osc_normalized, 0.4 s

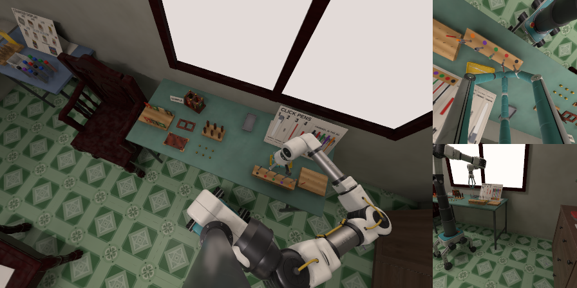R 432 -53 998, -1 1 -100, -29 96 1, 0, tips 0 -6 199, 5 3 200, -6 4 199. Base. Head 39 69. Camera 19 28 2039, 28 23 -93, 63 -78 0

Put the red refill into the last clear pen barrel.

[0.032, -0.034, -0.067, 0.083, 0.072, 0.001, 1.00, 0.000, 0.000, 0.000, 0.000, 0.000, 0.000, 0.000, 0.000, 0.000, 0.000, 0.000, 0.000, 0.000, 0.000]
